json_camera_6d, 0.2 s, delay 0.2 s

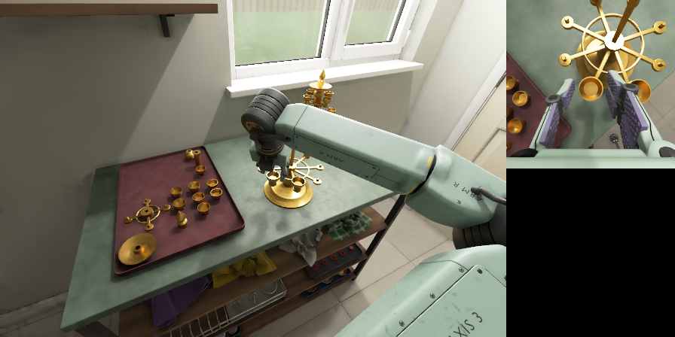R 57 6 594, 14 41 90, 96 18 -23, 48. Base. Camera 520, 0 -79 -62
{"arm": {"position": [0.057, 0.006, 0.594], "rotation": [0.259, -0.894, 0.365, 0.956, 0.184, -0.229], "gripper": 0.048}, "base": [0.000, 0.000, 0.000]}

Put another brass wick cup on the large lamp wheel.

{"arm": {"position": [0.004, -0.005, 0.568], "rotation": [0.138, -0.912, 0.387, 0.988, 0.099, -0.119], "gripper": 0.047}, "base": [0.000, 0.000, 0.000]}
